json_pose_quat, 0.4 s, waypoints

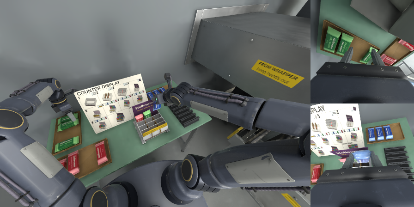R 439 -151 1113, 68 18 -71, 19 -98 -7, 49. L 542 384 992, -14 7 -99, -80 -60 7, 56. Base. Camera 48 -21 1533, 63 -18 -75, -27 -96 0
{"right": {"position": [0.439, -0.151, 1.113], "rotation": [0.068, -0.921, -0.076, -0.377], "gripper": 0.049}, "left": {"position": [0.542, 0.384, 0.992], "rotation": [0.002, 0.890, -0.449, -0.077], "gripper": 0.056}, "base": [0.000, 0.000, 0.000]}

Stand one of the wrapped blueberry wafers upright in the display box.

{"right": {"position": [0.439, -0.151, 1.114], "rotation": [0.067, -0.920, -0.076, -0.377], "gripper": 0.039}, "left": {"position": [0.642, 0.449, 0.932], "rotation": [-0.101, 0.758, -0.633, -0.122]}}
